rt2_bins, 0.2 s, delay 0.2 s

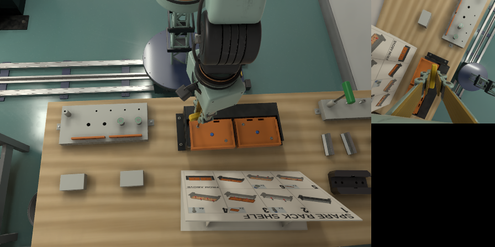R 723 -3 201, 0 0 -100, -96 -28 0, 17. Base. Camera 977 -108 871, -32 8 -94, 7 100 6

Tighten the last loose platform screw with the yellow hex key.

0 128 129 125 128 128 159 255 128 128 128
